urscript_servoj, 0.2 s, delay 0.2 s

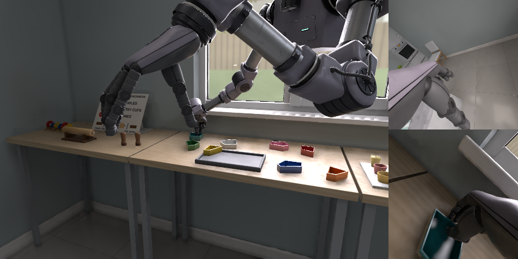R joints 2 38 47 4 -64 109, 248 -728 29, 0 0 -100, -46 -89 0, 18, tips 15 30 124, 22 63 125, 5 63 125, -11 40 66, -27 38 59. L joints 30 27 97 27 -89 3, 592 425 352, 0 0 -100, -100 0 0, 96, tips 15 12 123, 26 -105 124, 5 -106 125, -16 -106 122, -40 -102 103. Torso joints 677. Base. Camera 614 804 429, -21 -95 -23, -98 22 -1
servoj([0.0297, 0.6573, 0.8130, 0.0636, -1.1206, 1.8971]) # right
rq_move(207) # right
set_thumb([0.015, 0.030, 0.124]) # right
set_index([0.022, 0.063, 0.125]) # right
set_middle([0.005, 0.063, 0.125]) # right
set_ring([-0.011, 0.040, 0.066]) # right
set_little([-0.027, 0.038, 0.059]) # right
servoj([0.5184, 0.4715, 1.6843, 0.4671, -1.5447, 0.0512]) # left
rq_move(0) # left
set_thumb([0.015, 0.012, 0.123]) # left
set_index([0.026, -0.105, 0.124]) # left
set_middle([0.005, -0.106, 0.125]) # left
set_ring([-0.016, -0.106, 0.122]) # left
set_little([-0.040, -0.102, 0.103]) # left
set_torso([0.677])
set_base([0.000, 0.000, 0.0000])

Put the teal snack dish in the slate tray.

servoj([0.0245, 0.6604, 0.8204, 0.0757, -1.1206, 1.8950]) # right
rq_move(214) # right
set_thumb([0.015, 0.033, 0.124]) # right
set_index([0.022, 0.061, 0.125]) # right
set_middle([0.005, 0.061, 0.125]) # right
set_ring([-0.012, 0.040, 0.066]) # right
set_base([0.000, 0.000, -0.0003])
